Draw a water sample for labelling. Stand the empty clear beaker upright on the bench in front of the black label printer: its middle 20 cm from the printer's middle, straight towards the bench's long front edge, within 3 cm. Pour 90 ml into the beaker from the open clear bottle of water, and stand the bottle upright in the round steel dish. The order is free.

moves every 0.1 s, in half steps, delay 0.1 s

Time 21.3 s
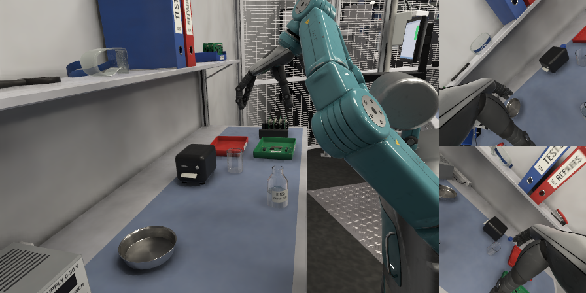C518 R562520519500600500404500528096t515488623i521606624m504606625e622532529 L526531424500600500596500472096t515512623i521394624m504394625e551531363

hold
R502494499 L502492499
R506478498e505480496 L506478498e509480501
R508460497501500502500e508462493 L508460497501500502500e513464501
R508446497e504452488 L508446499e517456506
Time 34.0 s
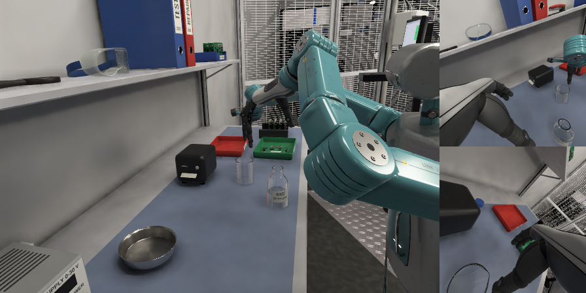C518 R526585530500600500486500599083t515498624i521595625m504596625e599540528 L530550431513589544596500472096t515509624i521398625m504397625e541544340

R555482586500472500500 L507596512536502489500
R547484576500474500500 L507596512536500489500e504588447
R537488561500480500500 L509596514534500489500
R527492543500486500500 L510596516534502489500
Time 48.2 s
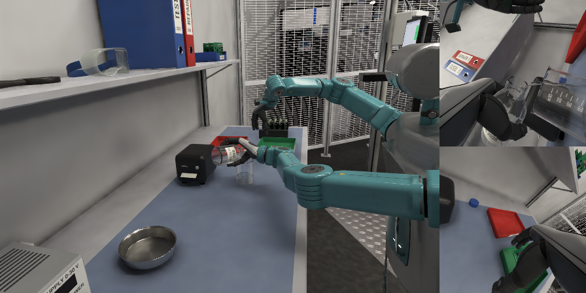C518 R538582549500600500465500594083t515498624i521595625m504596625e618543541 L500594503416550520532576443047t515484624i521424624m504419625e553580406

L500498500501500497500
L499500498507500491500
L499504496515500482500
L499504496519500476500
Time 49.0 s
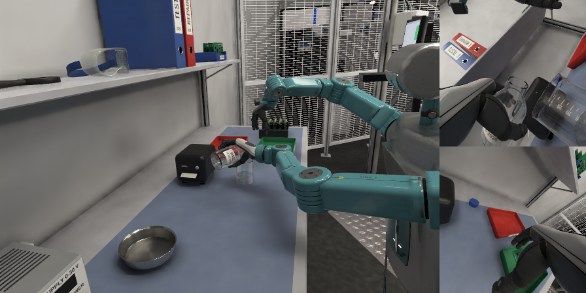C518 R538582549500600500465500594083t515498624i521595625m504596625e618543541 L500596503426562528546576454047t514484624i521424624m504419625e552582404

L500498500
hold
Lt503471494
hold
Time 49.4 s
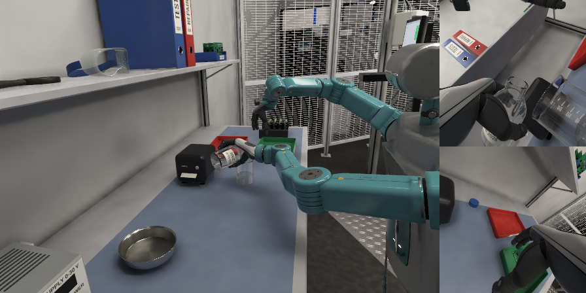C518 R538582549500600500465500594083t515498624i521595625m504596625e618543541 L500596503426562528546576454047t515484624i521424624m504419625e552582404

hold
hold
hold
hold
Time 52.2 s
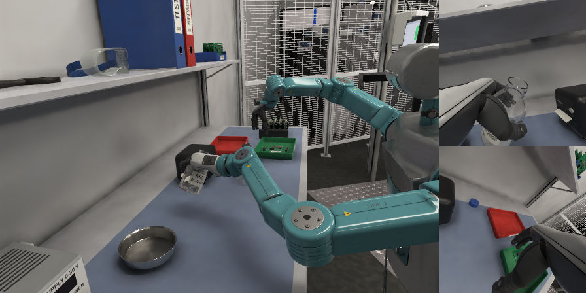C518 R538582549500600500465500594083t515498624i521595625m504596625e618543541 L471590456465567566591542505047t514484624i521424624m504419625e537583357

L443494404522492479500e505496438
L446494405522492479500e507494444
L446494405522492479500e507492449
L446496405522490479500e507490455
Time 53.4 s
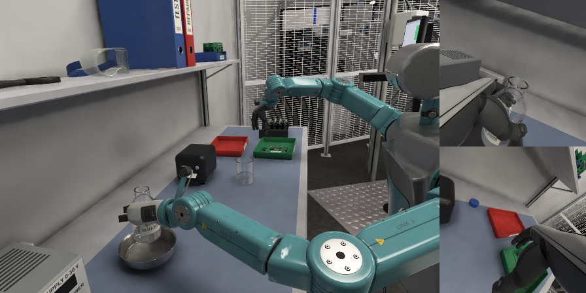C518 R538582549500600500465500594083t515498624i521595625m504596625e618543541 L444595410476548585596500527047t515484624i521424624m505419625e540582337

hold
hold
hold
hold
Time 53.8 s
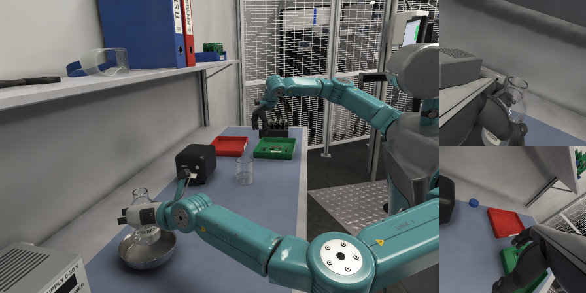C518 R538582549500600500465500594083t515498624i521595625m504596625e618543541 L444595410476548585596500527047t515484624i521424624m505419625e540582337

L501498502
hold
hold
hold
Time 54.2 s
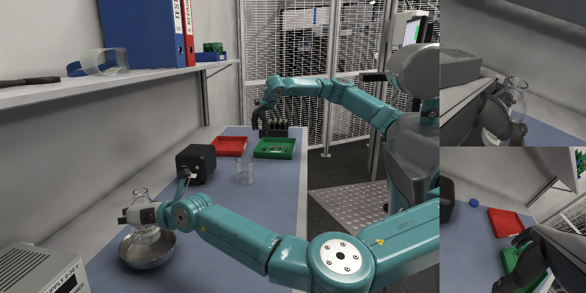C518 R538582549500600500465500594083t515498624i521595625m504596625e618543541 L444595410476548585596500527047t515484624i521424624m505419625e540582337

L502510499
L502526499
L502534499
L502534499
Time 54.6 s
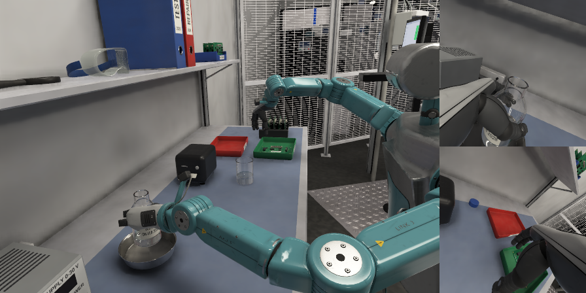C518 R538582549500600500465500594083t515498624i521595625m504596625e618543541 L444599410476548584596500527047t515484624i521424624m505419625e540584337

L502528499
L501526497
L501520497
L502516499
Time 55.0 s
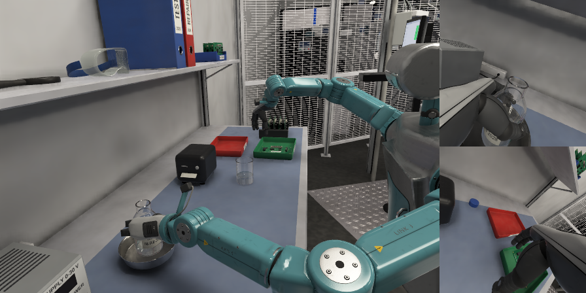C518 R538582549500600500465500594083t515498624i521595625m504596625e618543541 L444604410476548585596500527047t515484624i521424624m505419625e541586337

hold
hold
L499504498
hold
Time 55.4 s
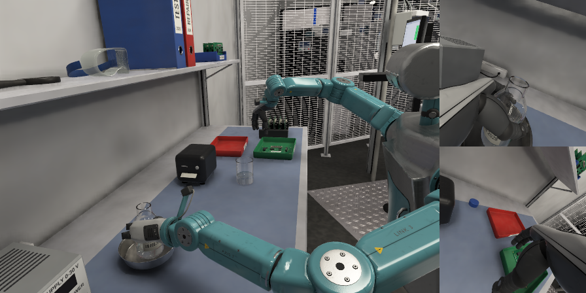C518 R538582549500600500465500594083t515498624i521595625m504596625e618543541 L445606410476548585596500527047t516484624i522424624m505419625e541587337

hold
L500506500t501485498i499507499m500508498
Lt499500500i500501500m500501500
Lt500501500i500499500m500499500
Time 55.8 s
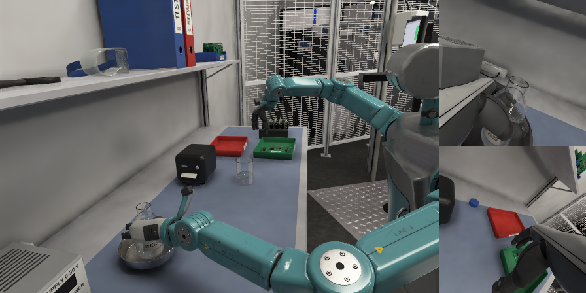C518 R538582549500600500465500594083t515498624i521595625m504596625e618543541 L444606410476548584596500527048t517484624i522424624m505419625e541587337

Lt500501500i500499500m500499500
Lt500501500i500498500m500498500
Lt499502500i500498500m500497500
Lt499509500i500490500m500491500
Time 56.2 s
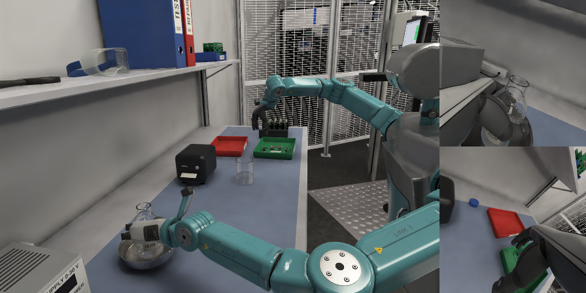C518 R538582549500600500465500594083t515498624i521595625m504596625e618543541 L445607410476548584596500527053t517487624i522421625m505417625e541587337

Lt498516500i499482500m500487500
Lt499517500i499482500m499484500
Lt500514500i499487500m499485500
Lt500511499i500493500
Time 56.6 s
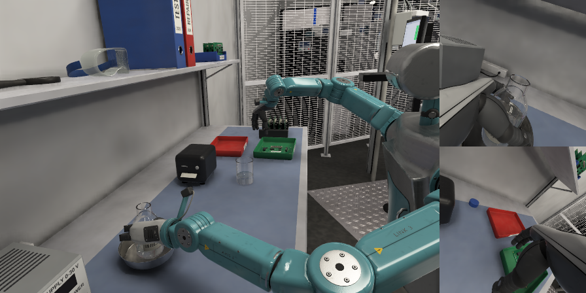C518 R538582549500600500465500594083t515498624i521595625m504596625e618543541 L445607410476548584596500527088t515504624i521402625m504401625e541587337

Lt500506499m500495500
Li500496499
hold
hold
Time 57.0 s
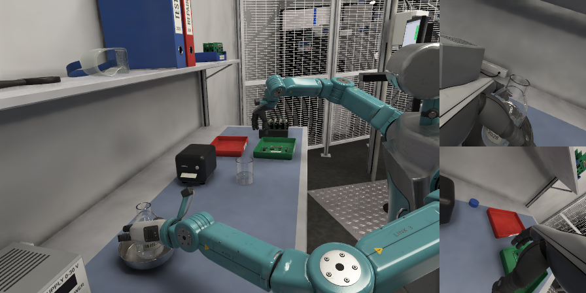C518 R538582549500600500465500594083t515498624i521595625m504596625e618543541 L445607410476548584596500527096t515512623i521396625m504394625e541587337

hold
hold
L504492488
L507484474
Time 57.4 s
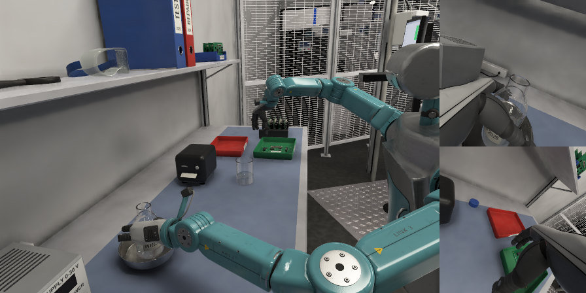C518 R538582549500600500465500594083t515498624i521595625m504596625e618543541 L445607410476548584596500527096t515512623i521394624m504394625e541587336

L511478460
L514472450
L518458438e520478444
L521446430e524468438
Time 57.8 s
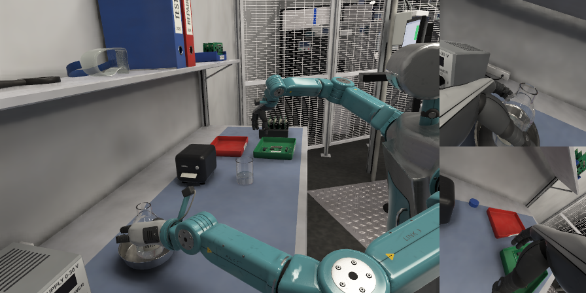C518 R538582549500600500465500594083t515498624i521595625m504596625e618543541 L447601401476548584596500527096t515512623i521394624m504394625e544584327

L521438435
L516436445
L511448460
L509462471
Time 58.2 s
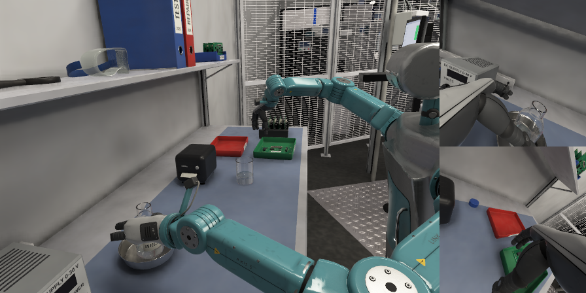C518 R538582549500600500465500594083t515498624i521595625m504596625e618543541 L450590389476548584596500527096t515512623i521394624m504394625e548580319

L505482485
hold
hold
hold
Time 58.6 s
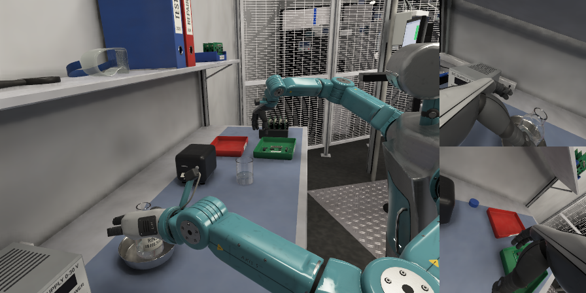C518 R538582549500600500465500594083t515498624i521595625m504596625e618543541 L451585385476548584596500527096t515512623i521394624m504394625e549578316

hold
hold
L498500501
hold
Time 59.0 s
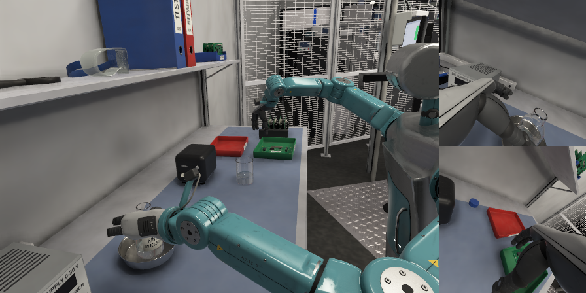C518 R538582549500600500465500594083t515498624i521595625m504596625e618543541 L451585385476548584596500527096t515512623i521394624m504394625e549578317

hold
hold
hold
hold
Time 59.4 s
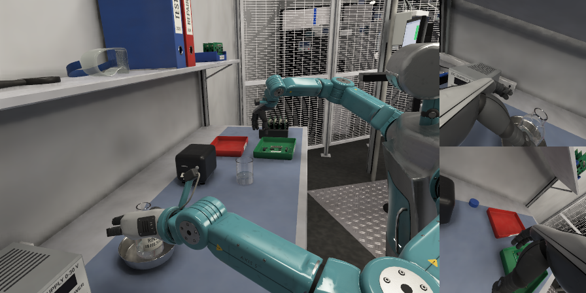C518 R538582549500600500465500594083t515498624i521595625m504596625e618543541 L451585385476548584596500527096t515512623i521394624m504394625e549578317

hold
hold
hold
hold
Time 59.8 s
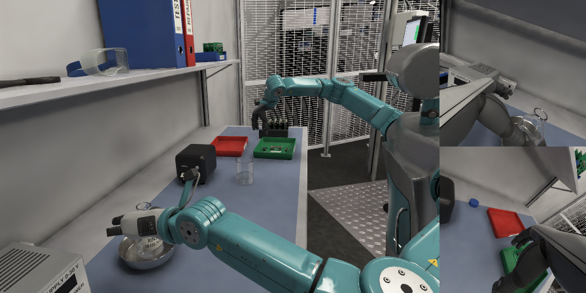C518 R538582549500600500465500594083t515498624i521595625m504596625e618543541 L451585385476548584596500527096t515512623i521394624m504394625e549578317

hold
hold
hold
hold
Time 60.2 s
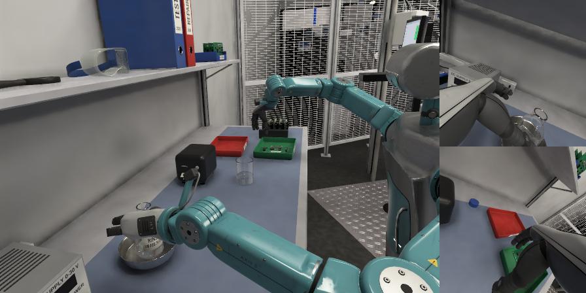C518 R538582549500600500465500594083t515498624i521595625m504596625e618543541 L451585385476548584596500527096t515512623i521394624m504394625e549578317

hold
hold
hold
hold
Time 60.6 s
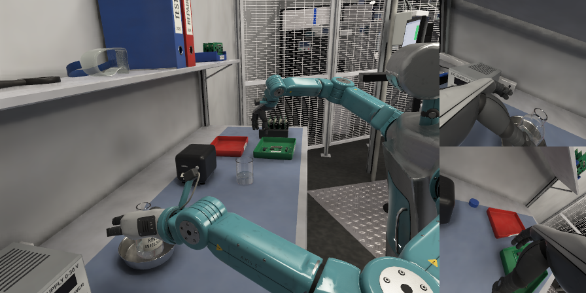C518 R538582549500600500465500594083t515498624i521595625m504596625e618543541 L451585385476548584596500527096t515512623i521394624m504394625e549578317

done
